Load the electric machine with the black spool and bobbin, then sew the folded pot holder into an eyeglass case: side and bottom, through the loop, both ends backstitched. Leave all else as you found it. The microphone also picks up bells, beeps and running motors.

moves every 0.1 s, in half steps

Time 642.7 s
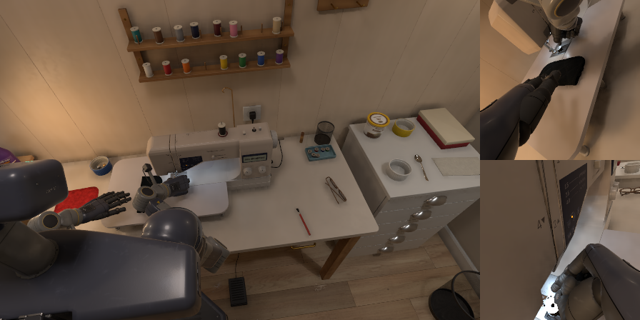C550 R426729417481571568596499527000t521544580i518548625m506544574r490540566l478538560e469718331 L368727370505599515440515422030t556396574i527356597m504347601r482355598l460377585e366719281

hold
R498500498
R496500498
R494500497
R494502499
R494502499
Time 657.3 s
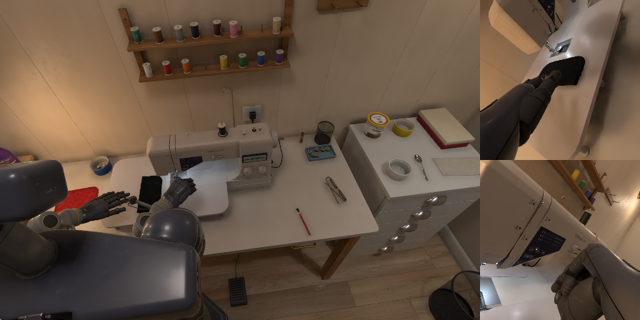C550 R442709394527575560544435561000t521544580i517548625m506544574r490540566l478539560e456718285 L368727370505599515440515422030t556396574i527356597m504347601r482355598l460377585e366719281

R501494494496486465500
R498496496496484465500
R496500496496484465500
R496502498496486465500
R496506498496486465500
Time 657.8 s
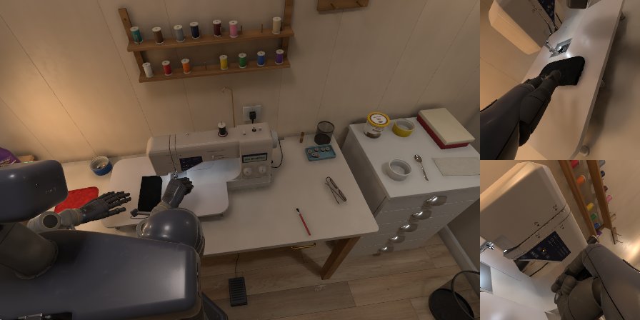C550 R442708393543566562511428568000t521544580i517548625m506544574r490540566l478539560e458715279 L368727370505599515440515422030t556396574i527356597m504347601r482355598l460377585e366719281

R494510497496484465500e501488474
R492510497496486467500e500488478
R494510499497488472500
R494510499497488473500
R492512499497488475500
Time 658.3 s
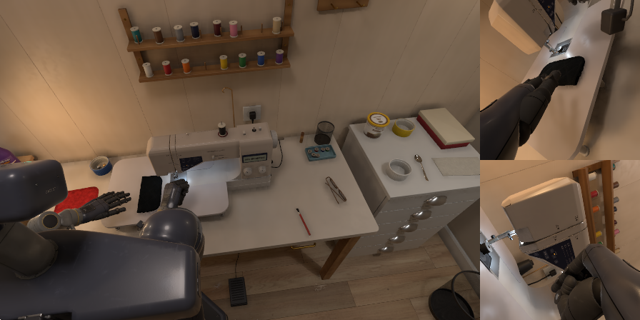C550 R440711393552555566484431570000t521544580i517548625m506544574r490540566l478539560e459713274 L367727370505599515440515422030t556396574i527356597m504347601r482355598l460377585e366719281

R492512499497490475500
R494512497496490477500
R496512498496490477500
R496510498498490478500
R496510498498490478500
